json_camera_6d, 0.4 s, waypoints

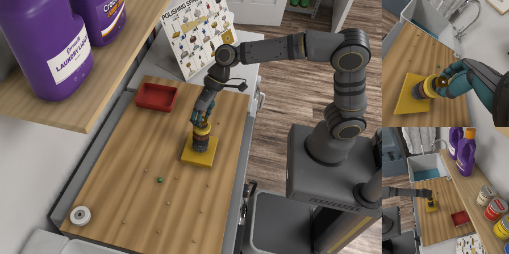R 38 -22 958, -2 63 78, -71 54 -45, 25, tips 11 21 104, 20 58 105, 5 59 105. Base. Camera 902, 3 -64 -76
{"arm": {"position": [0.038, -0.022, 0.958], "rotation": [0.709, 0.555, -0.435, -0.705, 0.544, -0.454], "gripper": 0.025, "thumb": [0.011, 0.021, 0.104], "index": [0.020, 0.058, 0.105], "middle": [0.005, 0.059, 0.105]}, "base": [0.000, 0.000, 0.000]}

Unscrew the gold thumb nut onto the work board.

{"arm": {"position": [0.037, -0.023, 0.958], "rotation": [0.975, -0.153, 0.161, 0.221, 0.751, -0.622], "gripper": 0.010, "thumb": [0.013, 0.034, 0.101], "index": [0.019, 0.051, 0.103], "middle": [0.005, 0.051, 0.103]}, "base": [0.000, 0.000, 0.000]}
